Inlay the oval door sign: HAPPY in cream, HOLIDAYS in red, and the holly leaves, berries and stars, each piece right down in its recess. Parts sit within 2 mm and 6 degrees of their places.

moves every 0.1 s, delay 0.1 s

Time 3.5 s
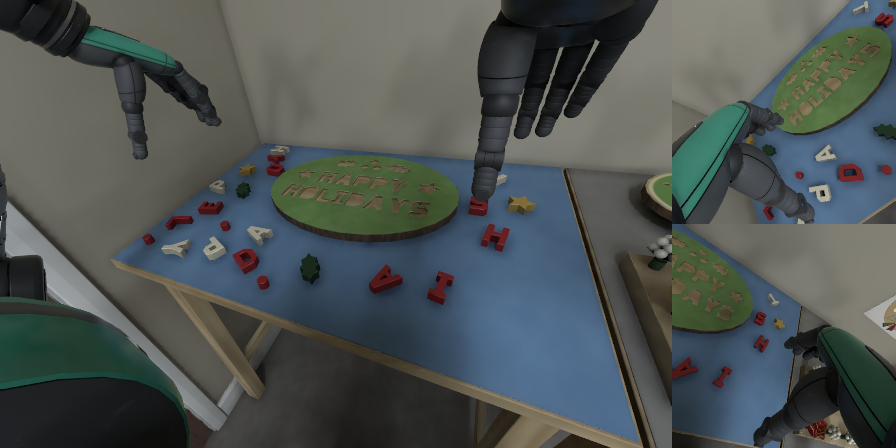C539 R531529308500600500555500584096t515488623i521606624m504606625r487607622l472604602e587510247 L440533350499600499446499416096t515512623i521394624m504394625r487393622l472396602e396555299 E533529

hold
R500497499e500496498 L500497499
R499490499e499484493 L499490499e501492500
R499480498501500500500e498471489 L499481498501500500500e501484499
R499473497e496465487 L499473497e500476498
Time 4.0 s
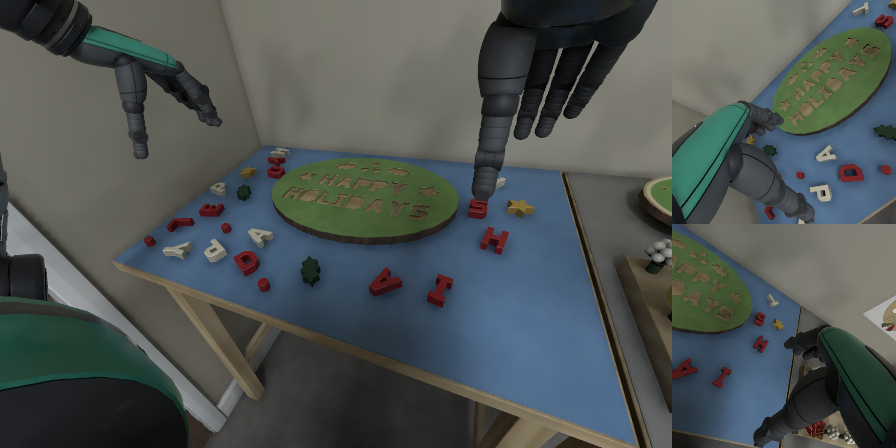C539 R532528308500600500555500584096t515488623i521606624m504606625r487607622l472604602e587510246 L440533351499600499446499416096t515512623i521394624m504394625r487393622l472396602e396556300 E533529

R499470498e495465488 L499469498e499471498
R500472499e495467489 L499472499e498471497
R501476501e496471491 L500477501e499475496
R501478501e496472491 L501478501e499476496
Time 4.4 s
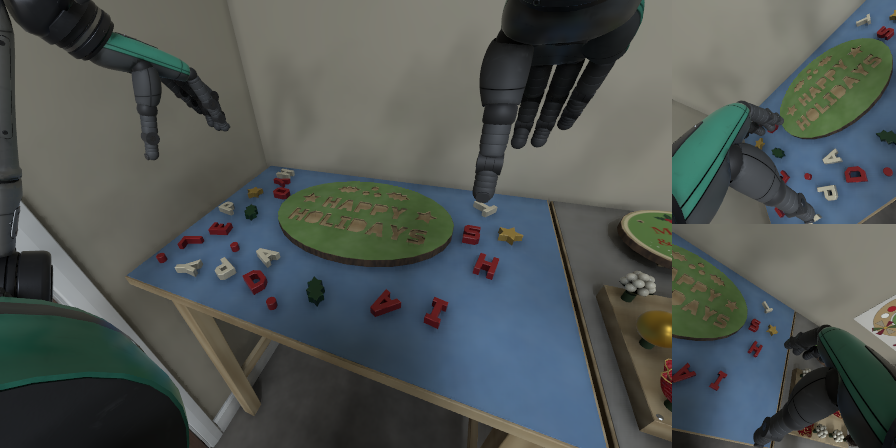C536 R535528312500600501555499583096t515488623i521606624m504606625r487607622l472604602e589508246 L443533355499600500445500416096t515512623i521394624m504394625r487393622l472396602e399557304 E533529

R501478501e496472492 L501477501e499476497
R501480500e497474493 L501479500e499477497
R501481500e497476494 L501480500e500479497
R501483501e497476494 L501483501e501481497
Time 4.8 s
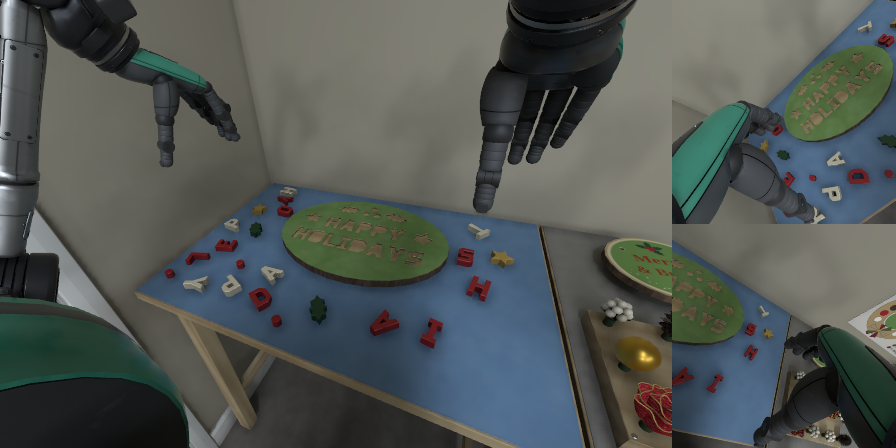C534 R537531316500600501555499583096t515488623i521606624m504606625r487607622l472604602e590508246 L446535359499600500445500416096t515512623i521394624m504394625r487393622l472396602e401558307 E533529

R501489501499500500500e498481495 L501489502499500500500e502487498
R500497501e499491498
L500500501
hold
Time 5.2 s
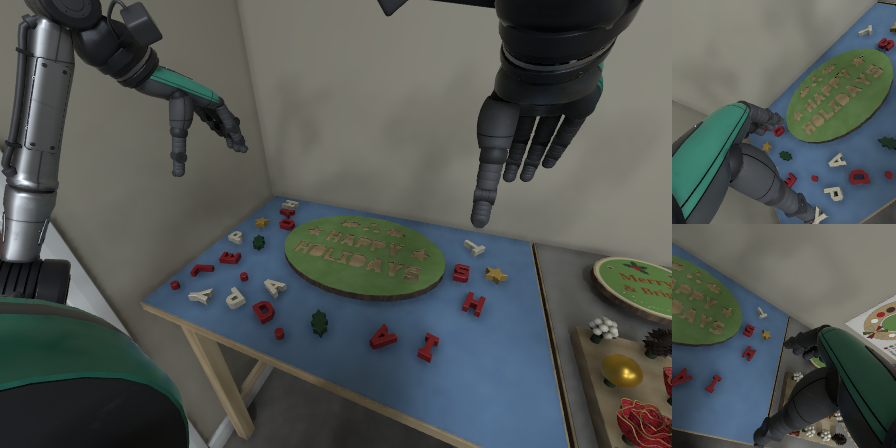C533 R539534319500600500555500583096t515488623i521606624m504606625r487607622l472604602e590507247 L448539362499600499445499416096t515512623i521394624m504394625r487393622l472396602e404559309 E533529

hold
R500498499
hold
Li499500500m500504500
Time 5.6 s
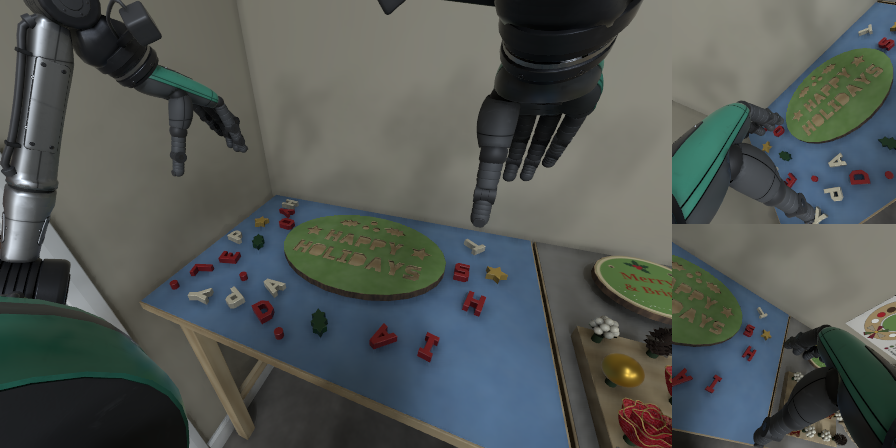C533 R539534319500600500555500583096t515488623i521606624m504606625r487607622l472604602e590507246 L448538362499600499445499416096t515512623i521394624m504394625r487393622l472396602e403559308 E533529

Li498500500m500524497r500516501l500505502
Li496500500m501550480r500543492l502529507
Li495500500m502555456r502562465l506558491
Lm502534457r503548448l507558463
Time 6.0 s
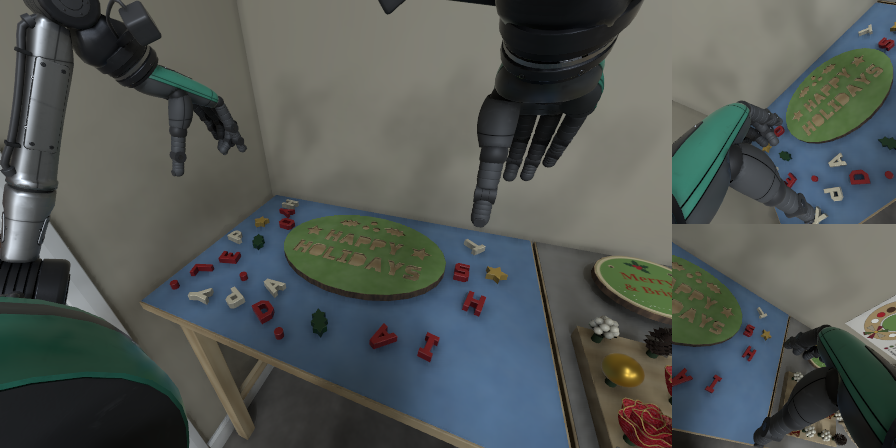C533 R539534319500600500555500583096t515488623i521606624m504606625r487607622l472604602e590507246 L448538362499600499445499416083t515512623i518395624m505434614r487425619l473415608e403559308 E533529

Lm501512474l505532455
Lm500503492l501507470
Lm500501495r500500495l500500490
L500500500t500499500i500502500r500499495l500500494
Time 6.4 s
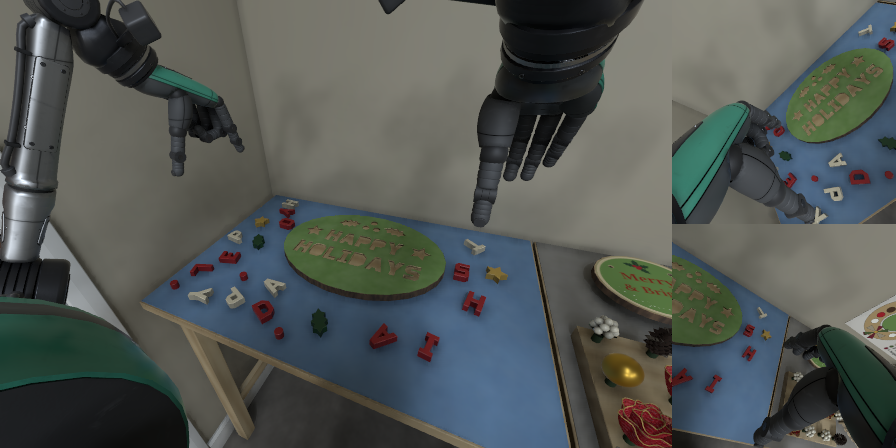C533 R539534319500600500555500583096t515488623i521606624m504606625r487607622l472604602e590507246 L448538362499600499445499416071t515512623i515396624m506457578r490461570l479461564e403559308 E533529

L500508499500496500500t500493501i500507501r500499496e499507496
L501518498500491500500t500488501i500512500e497514491
L502537498500483500500t500485501i500508499e493524480
L503555498500475500500t500487500e486528468
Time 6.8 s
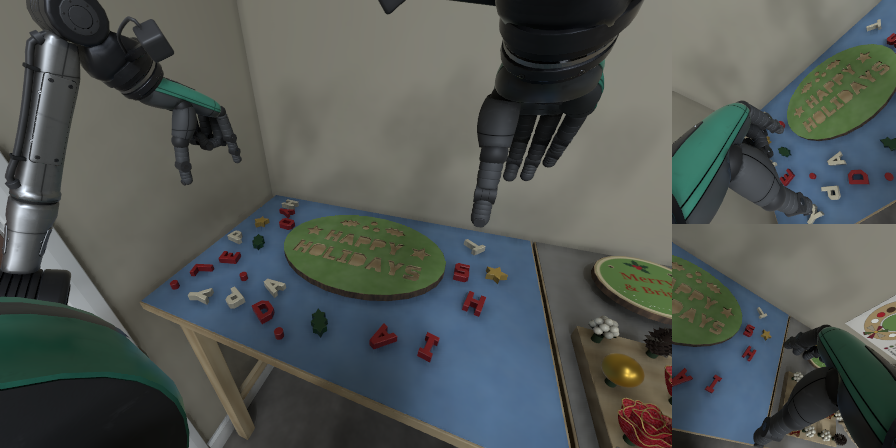C533 R539534319500600500555500583096t515488623i521606624m504606625r487607622l472604602e590507246 L448546361499600499456499410052t515500624i515410626m506456575r490460566l478461559e402564305 E533529

L502567497500470500500t500494500i500501499e486530462
L502569496500469500500t500497500i500503500e492531464
L502568496500469500500t500489500i500513500m500500498r500500499l501500499e499529469
L503568496500469500500t500498500i500503500m500500499r499500500l501500500e501524473
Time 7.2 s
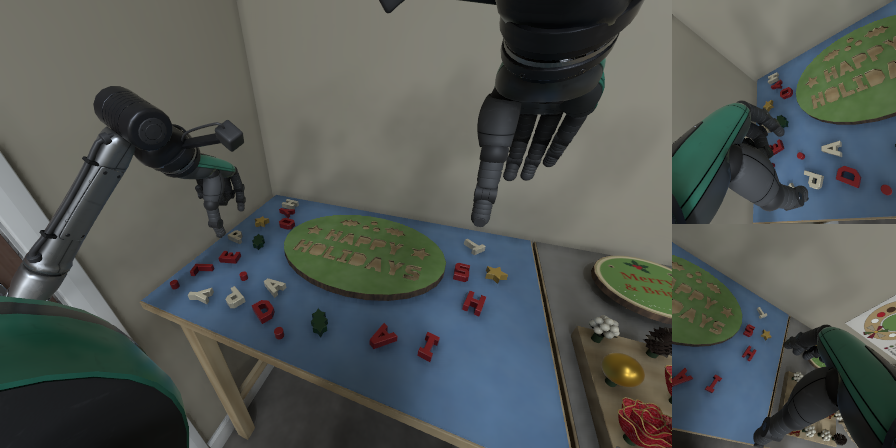C533 R539534319500600500555500583096t515488623i521606624m504606625r487607622l472604602e590507246 L449570360500600499491499400044t515494624i515412625m506456575r490460566l478461559e399573293 E533529

L503568496500469500500t500501500r500500501e502519477
L503568497500469500500m500500501r500500501l500500501e503515483
L503566497500470500500e506513489
L503563497500471500500e509513494
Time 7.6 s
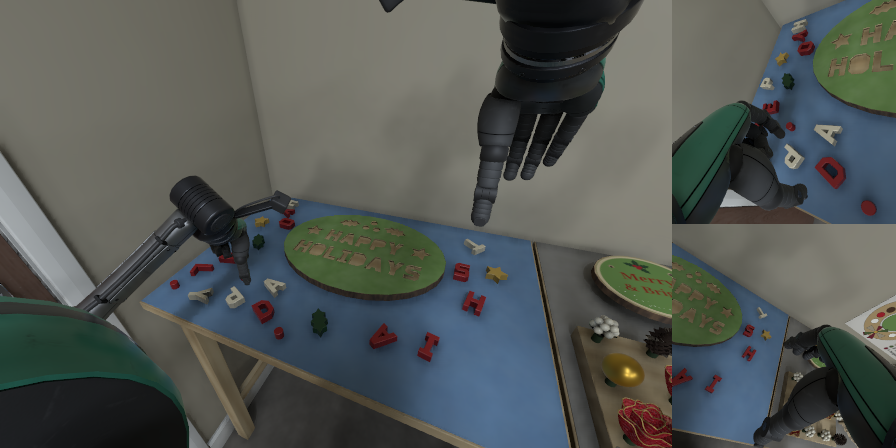C533 R539534319500600500555500583096t515488623i521606624m504606625r487607622l472604602e590507246 L450597359501600499534499406042t515492624i515414625m506456574r490460566l479461560e399582284 E533529

L502549497500477501500
L501534498500485501500
L501521499500492500500
L500516500
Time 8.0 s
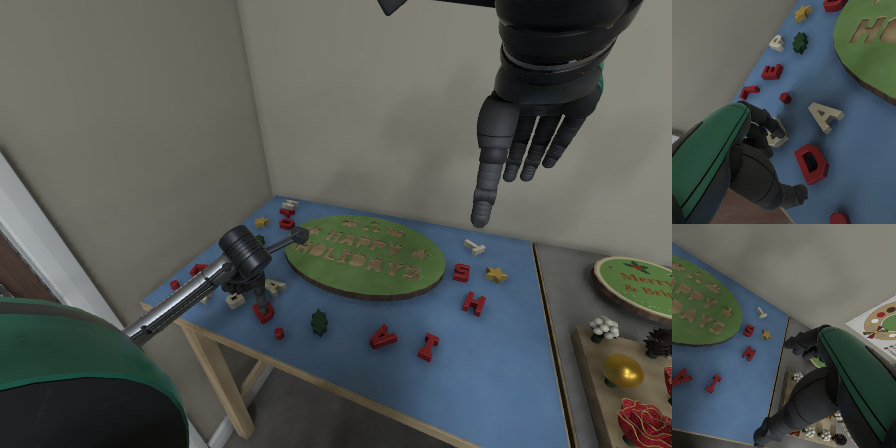C533 R539534319500600500555500583096t515488623i521606624m504606625r487607622l472604602e590507246 L451616358500600499559500419042t515493624i515414625m506456574r490460566l479461560e403587282 E533529

L500510500
hold
hold
hold
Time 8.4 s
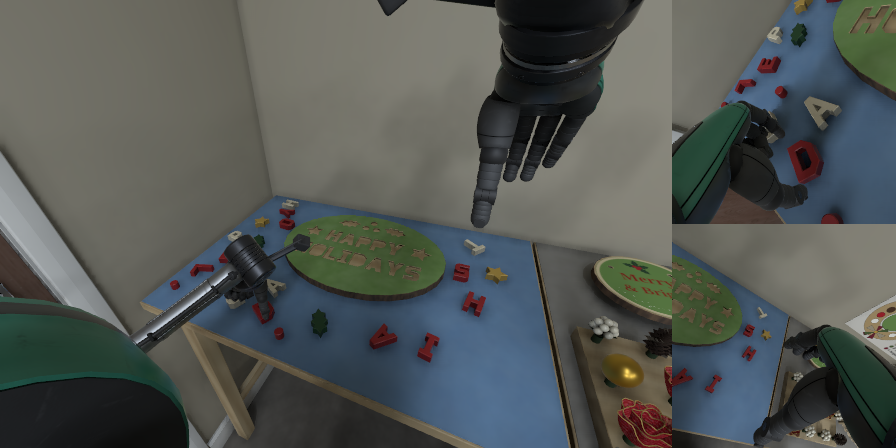C533 R539534319500600500555500583096t515488623i521606624m504606625r487607622l472604602e590507246 L451619358500600499560499420042t515493624i515414625m506456574r490460566l479461560e404588281 E533529

hold
L502504502
L504509504500500501500
L504512504
L503511502
L501510500
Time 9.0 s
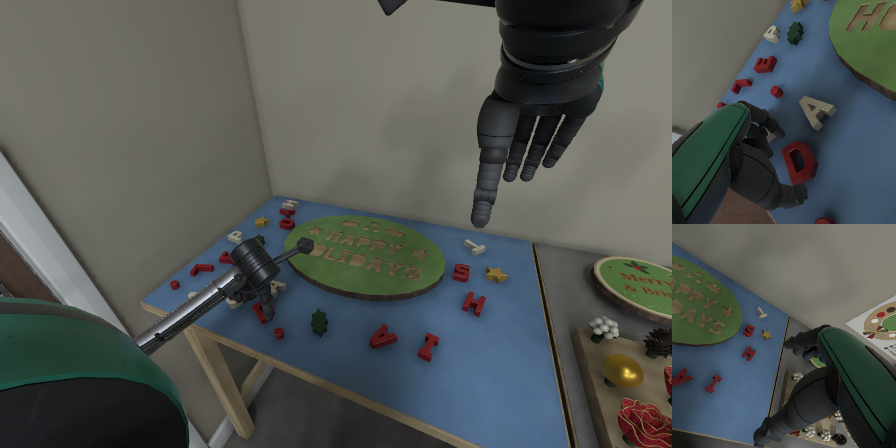C533 R539534319500600500555500583096t515488623i521606624m504606625r487607622l472604602e590507246 L452622359499600499560500420042t515493624i515414625m506456574r490460566l479461560e405589282 E533529

L500507499
L500504499
hold
L500500500
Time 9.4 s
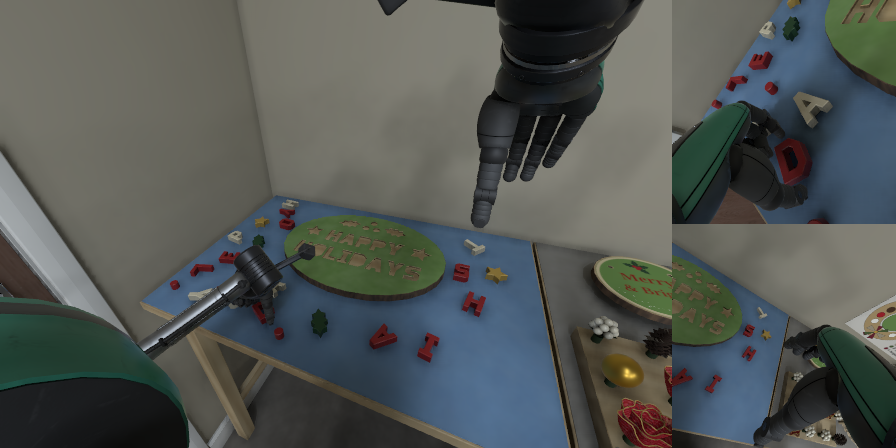C533 R539534319500600500555500583096t515488623i521606624m504606625r487607622l472604602e590507246 L452626359499600499560500420042t515493624i515414625m506456574r490460566l479461560e405590281 E533529

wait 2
Lt500494500i500506500
hold
Li500506500
Lt500496500i500505500
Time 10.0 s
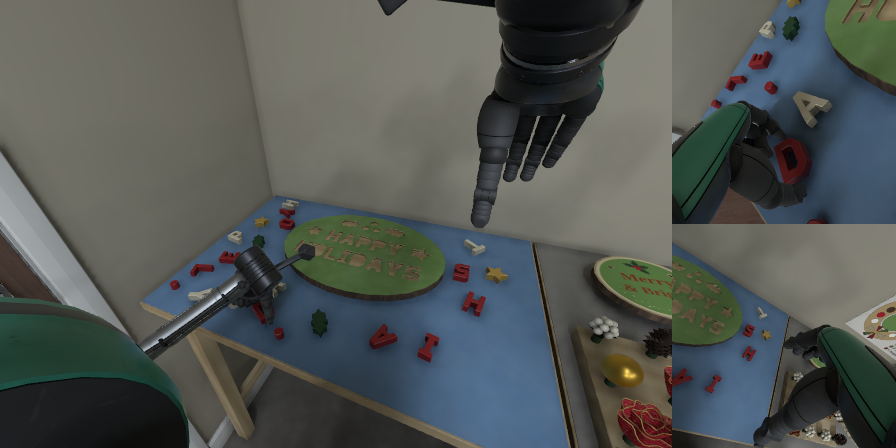C533 R539534319500600500555500583096t515488623i521606624m504606625r487607622l472604602e590507246 L452626359499600499560500420036t515489624i515419625m506456574r490460566l479461560e405590281 E533529

Li500505500
Lt500497500i500505500
Lt500500499i500501500
Lt500493499i500506499m500500499r500500499l500500499
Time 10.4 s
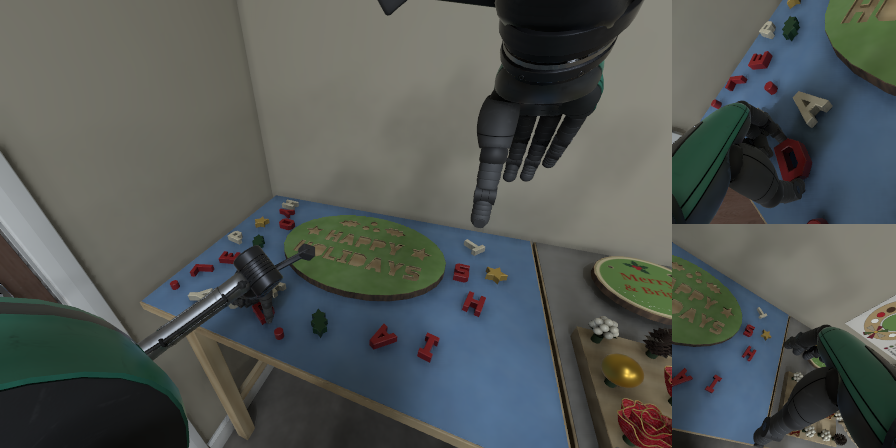C533 R539534319500600500555500583096t515488623i521606624m504606625r487607622l472604602e590507246 L452626359499600499560500420031t515486624i515423625m506456574r490460566l479461560e405590281 E533529

Lt501486498i501512498m500500497r500500497l501500497
Lt501483498i501516497
L500494500m500500497r500500497l501499497
L500484500t501482498i502518497m500500497r500500497l501500497
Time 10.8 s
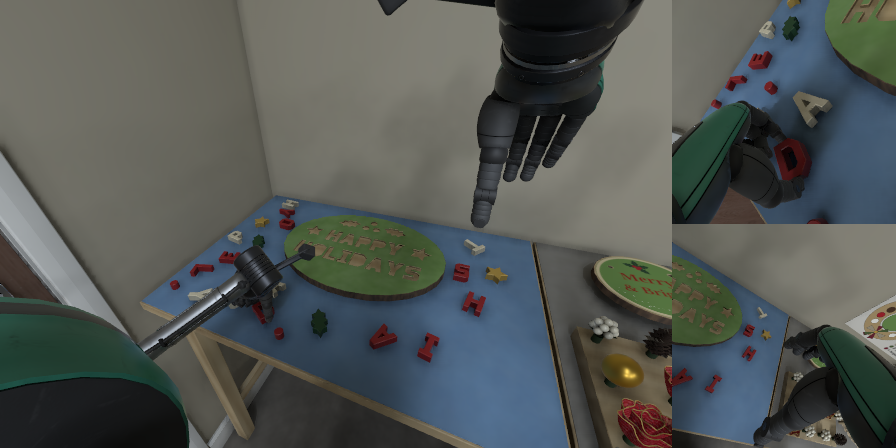C533 R539534319500600500555500583096t515488623i521606624m504606625r487607622l472604602e590507246 L452626359499600499560500420029t515484624i515424625m506456572r490460564l479461557e405590281 E533529

L504474502500502500500m500500497r500500497e498494510
L511471507500506500500m500500497r500500497l500500498e500492517
L523473516500513500500m500500497r500500497l500500498
L537480525500520500500
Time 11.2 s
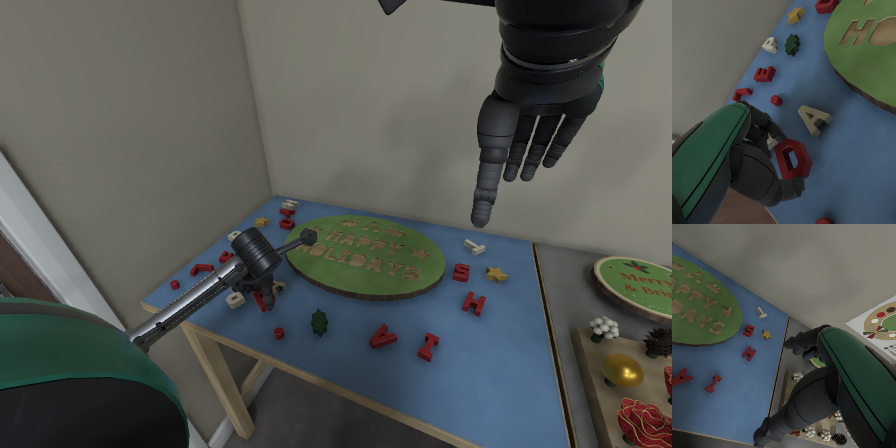C533 R539534319500600500555500583096t515488623i521606624m504606625r487607622l472604602e590507246 L455616361499600500556500417029t515484625i515425625m506456568r490460560l479461554e405587285 E533529

L546486532500525500500m500500497r500499498l500499498
L549491534500527500500
L550495535501527499500m500500497r500499498
L550498534501527499500
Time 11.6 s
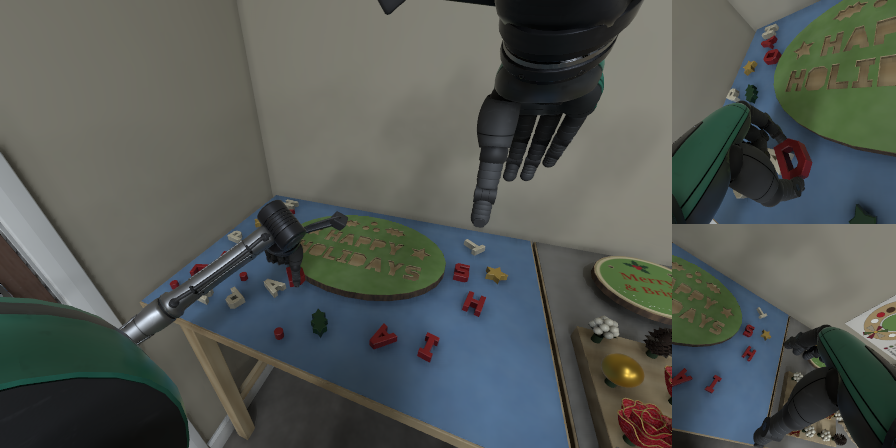C533 R539534319500600500555500583096t515488623i521606624m504606625r487607622l472604602e590507246 L473611373498600499525499403029t515484625i515425625m506456565r491459558l479460552e412585298 E533529

L550500534501528499500m500499498r499499499l500499499
L550501534501528499500
L550503534501527498500
L548503533501525499500r500498499
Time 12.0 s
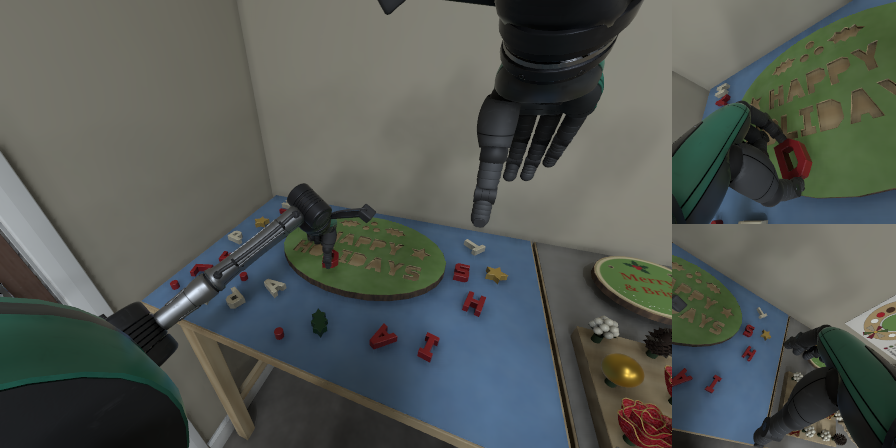C533 R539534319500600500555500583096t515488623i521606624m504606625r487607622l472604602e590507246 L493611387499600499487499401029t515484625i515425625m506455562r490459557l478459551e425584308 E533529

L540505527501522499500
L529507519501516499500
L517510511501509499500
L507512504
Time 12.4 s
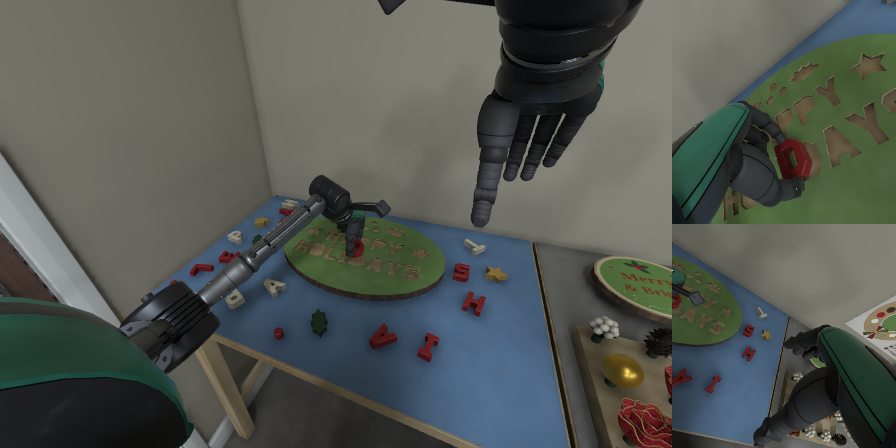C533 R539534319500600500555500583096t515488623i521606624m504606625r487607622l472604602e590507246 L507613397499600499461499408029t515484625i515425625m506455562r490457556l478459551e439582315 E533529

L502511500
hold
L500502500
hold
